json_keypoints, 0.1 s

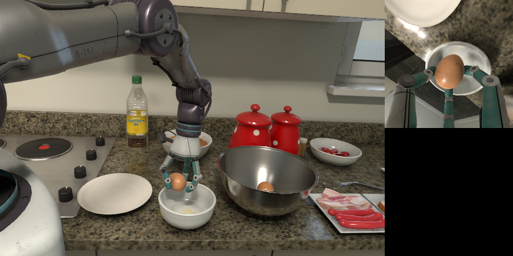R 485 100 95, -17 -4 -98, 85 -51 -12, 44, tips 0 -30 123, 28 16 123, -22 12 122. Camera 55 -292 458, 71 61 -35, 66 -75 6
{"arm": {"points": [505.6, 104.7, 213.6, 458.1, 116.3, 99.4, 512.6, 83.5, 91.4], "thumb": [0.0, -29.5, 123.5], "index": [27.6, 15.9, 123.1], "middle": [-21.6, 12.5, 122.0]}}

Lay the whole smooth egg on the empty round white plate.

{"arm": {"points": [505.0, 104.9, 224.8, 463.2, 112.6, 109.9, 505.4, 87.1, 103.6], "thumb": [0.0, -24.8, 121.8], "index": [20.3, 12.4, 122.0], "middle": [-21.8, 12.5, 122.1]}}
